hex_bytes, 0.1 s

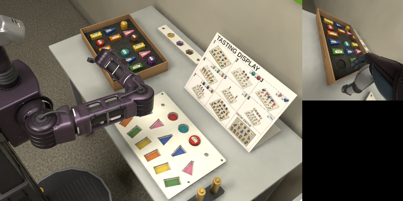R -144 1011 960, 0 100 0, 42 0 91, 57, tips 12 4 104, 20 73 105, 5 73 106, -8 34 55, -18 33 50. Base. Camera 1119, 0 78 62, 100 0 0

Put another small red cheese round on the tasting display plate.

80A8108068067FB8004BD8008008008008008008008008008008008008008008008788FB828
